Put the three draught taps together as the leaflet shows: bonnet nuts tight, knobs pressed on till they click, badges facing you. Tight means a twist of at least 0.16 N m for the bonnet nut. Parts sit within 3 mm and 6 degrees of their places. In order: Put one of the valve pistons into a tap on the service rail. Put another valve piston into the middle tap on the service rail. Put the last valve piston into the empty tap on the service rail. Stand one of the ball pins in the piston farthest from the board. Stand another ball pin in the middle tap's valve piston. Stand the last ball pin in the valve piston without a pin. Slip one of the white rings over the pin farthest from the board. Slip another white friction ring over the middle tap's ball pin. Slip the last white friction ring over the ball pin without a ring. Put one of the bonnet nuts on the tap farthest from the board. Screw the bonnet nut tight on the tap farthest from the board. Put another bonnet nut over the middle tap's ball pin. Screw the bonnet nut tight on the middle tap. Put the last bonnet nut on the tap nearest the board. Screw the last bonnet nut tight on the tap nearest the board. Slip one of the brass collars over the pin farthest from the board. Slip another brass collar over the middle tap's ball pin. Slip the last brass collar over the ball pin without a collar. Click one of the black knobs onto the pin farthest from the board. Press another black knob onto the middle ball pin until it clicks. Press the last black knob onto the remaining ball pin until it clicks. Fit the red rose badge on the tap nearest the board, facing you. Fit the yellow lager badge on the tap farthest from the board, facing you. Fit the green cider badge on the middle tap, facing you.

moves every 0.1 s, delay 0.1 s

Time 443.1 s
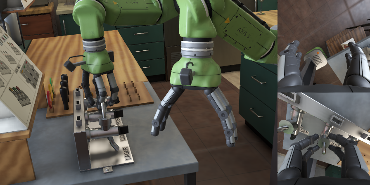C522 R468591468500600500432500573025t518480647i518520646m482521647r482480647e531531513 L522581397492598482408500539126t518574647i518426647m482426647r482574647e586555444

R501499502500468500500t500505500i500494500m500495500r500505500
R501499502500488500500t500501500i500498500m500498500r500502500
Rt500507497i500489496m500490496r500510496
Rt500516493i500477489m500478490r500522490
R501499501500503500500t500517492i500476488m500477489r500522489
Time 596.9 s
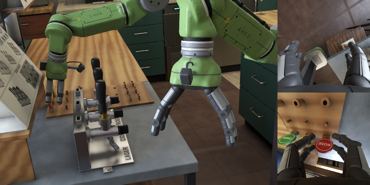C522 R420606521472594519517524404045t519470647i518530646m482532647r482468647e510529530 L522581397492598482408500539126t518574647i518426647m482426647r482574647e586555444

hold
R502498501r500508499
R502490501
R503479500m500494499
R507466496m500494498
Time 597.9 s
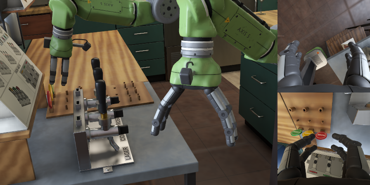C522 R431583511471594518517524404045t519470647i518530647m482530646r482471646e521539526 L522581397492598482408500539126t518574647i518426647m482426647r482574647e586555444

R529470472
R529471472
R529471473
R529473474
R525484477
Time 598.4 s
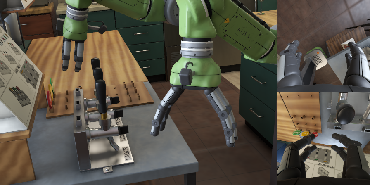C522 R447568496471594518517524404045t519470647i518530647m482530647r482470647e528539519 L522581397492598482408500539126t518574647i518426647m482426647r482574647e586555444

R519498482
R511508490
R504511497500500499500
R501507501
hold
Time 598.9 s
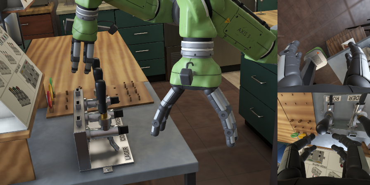C522 R452570490472594519517524404045t519470647i518530647m482530647r482470647e531541517 L522581397492598482408500539126t518574647i518426647m482426647r482574647e586555444

hold
hold
hold
hold
hold
hold
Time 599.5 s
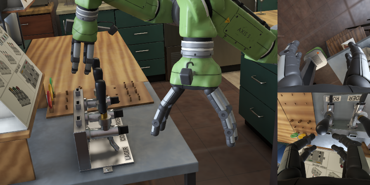C522 R452570491472594519517524404045t519470647i518530647m482530647r482470647e531541517 L522581397492598482408500539126t518574647i518426647m482426647r482574647e586555444

hold
R502499502
R504499503 B503501500
R507499505 B506503500
R508500506 B509504500
R509501506 B510505500
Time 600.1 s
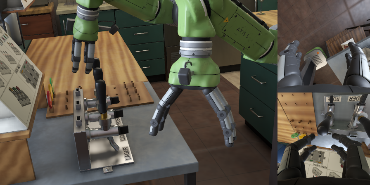C522 R453570491472594519517524404045t519470647i518530647m482530647r482470647e530542517 L520581396492598482408500539126t518574647i518426647m482426647r482574647e584555442

R510500507 B512506500
R512499508 B512506500
R512499508 B512505500
R511499508 B511505500
R509499508 B509505500
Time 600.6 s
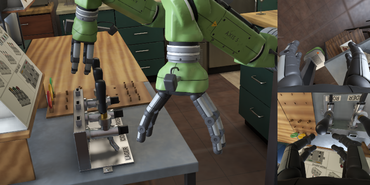C522 R452570491472594519517524404045t519470647i518530647m482530647r482470647e529545516 L514581391492598482408500539126t518574647i518426647m482426647r482574647e578555438

R507500505 B507503500
R505499503 B504501500
hold
hold
hold
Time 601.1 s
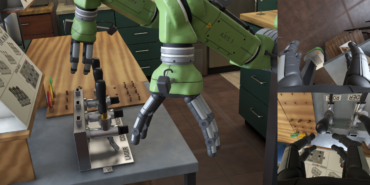C522 R452570491472594519517524404045t519470647i518530647m482530647r482470647e529546515 L512581390492598482408500539126t518574647i518426647m482426647r482574647e576555437

hold
hold
hold
R499490502
R496482506t500497500i500503500m500503500r500497500
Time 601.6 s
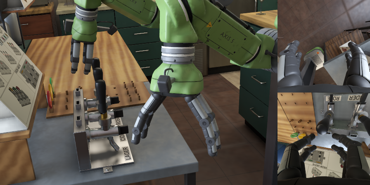C522 R452569491472594519517524404045t519470647i518530647m482530647r482470647e528545515 L512581390492598482408500539126t518574647i518426647m482426647r482574647e576555437

R488491515501500500500t500491500i500508500m500509500r500491500
R479506523503500500500t500491500i500509500m500509500r500491500
R473519529504500501500
R470526531504500501500
R469528532503500501500
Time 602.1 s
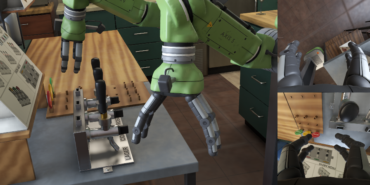C522 R439574503473593524517529406063t519461647i518539646m482539647r482461647e521545518 L512581391492598482408500539126t518574647i518426647m482426647r482574647e576555437

R470528532503500502500
R471528532504500502500
R471528530504499502500
R476531525
R482534519502500502500
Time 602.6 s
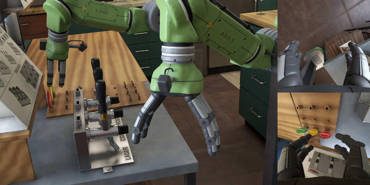C522 R423590519472591530517535408063t519460647i518540646m482539646r482461647e513544524 L513581391492598482408500539126t518574647i518426647m482426647r482574647e576555437

R491528511
R498519504
R501509501
hold
R501499500
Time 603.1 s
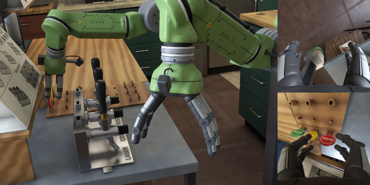C522 R420599522471590531516537408063t519460647i518540646m482539646r482461647e513545524 L513581391492598482408500539126t518574647i518426647m482426647r482574647e576555437

hold
R501501500
R501509500499500500500
R502516500498500500500
R502518501
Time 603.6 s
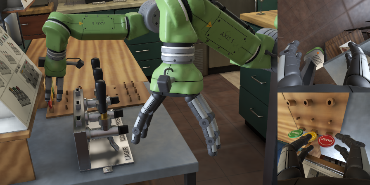C522 R420603521471591530516536408063t519460647i518540646m482539646r482461647e513545525 L512581391492598482408500539126t518574647i518426647m482426647r482574647e576555437

R502515501
R501508501
hold
R501499500
Rt500503500i500497500m500497500r500503500
Rt500505500i500495500m500495500r500505500
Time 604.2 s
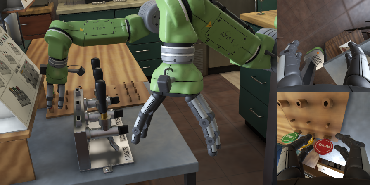C522 R420608521471591530516535408063t519460647i518539646m482539646r482461647e513545525 L512581391492598482408500539126t518574647i518426647m482426647r482574647e576555437

Rt500505500i500495500m500495500r500505500
R501499501t500505500i500495500m500495500r500505500
Rt500501500i500499500m500499500r500502500
Rt500508499i500488498m500487498r500513498
Rt500518495i500473492m500472492r500529492
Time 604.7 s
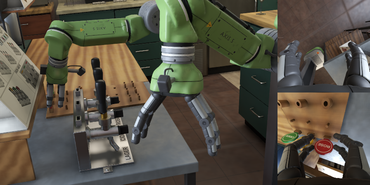C522 R420608521470591530516535408051t519467647i518534646m482535647r482465647e513545525 L512581391492598482408500539126t518574647i518426647m482426647r482574647e576555437

Rt500527490i500461484m500458483r500542483
Rt500494501i500509502m500497500r500503500
Rt500484505
Ri500525508r500503500
Rm500495500r500505500
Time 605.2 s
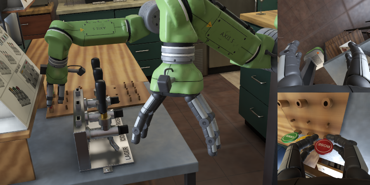C522 R420608521470591530516535408038t519472646i518525645m482534647r482465647e513545525 L512581391492598482408500539126t518574647i518426647m482426647r482574647e576555437

Rr500506500
R501499501m500494500r500507499
R501494501r500508499
R502489501m500493499r500508499
R502487501m500492499r500509499
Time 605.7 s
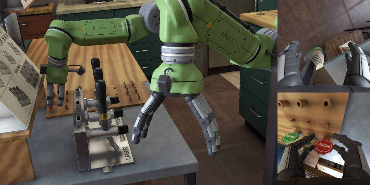C522 R420606521470591530516535408046t519469646i518531646m482535647r482466647e513546525 L512581391492598482408500539126t518574647i518426647m482426647r482574647e576555437

R501488501
R500491500m500491498r500509498
Rm500490498r500510498
Rm500489498
Rr500510498
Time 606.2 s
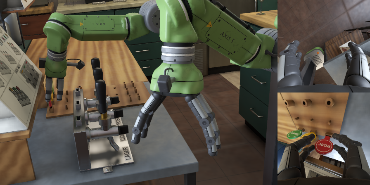C522 R420602521470591530516535408046t519469646i518531646m482535647r482466647e513545525 L512581391492598482408500539126t518574647i518426647m482426647r482574647e576555437

R502498501m500488498r500511498
R502490501
R503479499m500487497
R508468494r500512497
R514463489m500486497
R520463481m500486497r500513497
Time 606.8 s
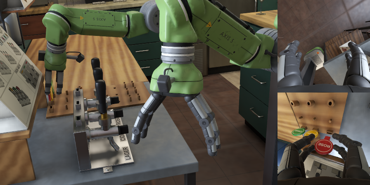C522 R422592519470591529516535408046t519469646i518531646m482534647r482466647e515545524 L512581391492598482408500539126t518574647i518426647m482426647r482574647e576555437

R525466476r500514497
R528469473m500485497
R530471472r500515497
R530471471m500484496
R530471471r500516497
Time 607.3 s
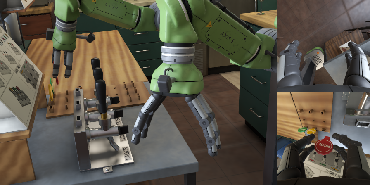C522 R437574506470591529516535408046t519469646i518531646m482534647r482466647e522545517 L513581390492598482408500539126t518574647i518426647m482426647r482574647e576555437

R530473471m500483496
R529478472r500517497
R524494478
R518512484m500482496r500518496
R510517492
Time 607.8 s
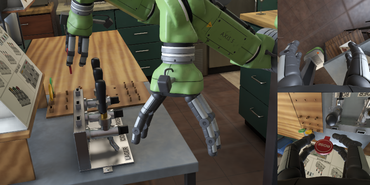C522 R451566492470591529516535408046t519469646i518531646m482533647r482466647e528543512 L513581390492598482408500539126t518574647i518426647m482426647r482574647e576555437

R504514498r500519496
R501508501m500481496
Rr500520496
hold
Rm500480496r500521496
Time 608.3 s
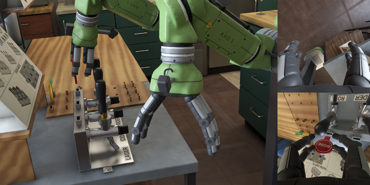C522 R452571490470591530516535408046t519469646i518531646m482533647r482466647e529546512 L512581390492598482408500539126t518574647i518426647m482426647r482574647e576555437

R502500501
R501505501m500479495r500521495
R501510501499500499500r500521495
R501511501m500478495
R501510501r500522494
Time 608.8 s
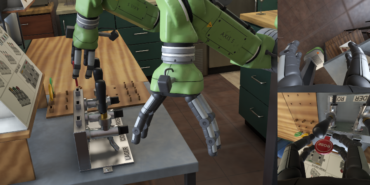C522 R453574490471591529516535408046t519469646i518531646m482534647r482467647e529547513 L513581390492598482408500539126t518574647i518426647m482426647r482574647e576555437

R501508501m500477494
R501506501
R501503501m500476494r500523494
R501501501
hold
